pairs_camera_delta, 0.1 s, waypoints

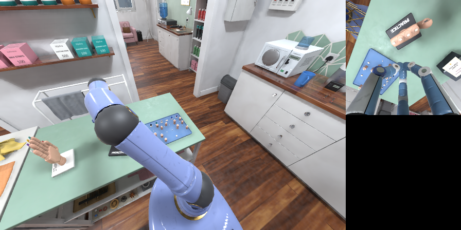R -319 49 677, 0 69 73, -52 -62 59, 0, tips 0 -8 147, 5 2 147, -8 4 147. Base. Camera 731, 0 -69 -72

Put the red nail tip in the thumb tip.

position x=-35 y=+13 z=-26 rotation rx=+0.0 ry=-11.4 rz=-11.9 thumb thumb_x=+0 thumb_y=+2 thumb_z=-1 index index_x=-3 index_y=-1 index_z=-2 middle middle_x=+4 middle_y=-3 middle_z=-2
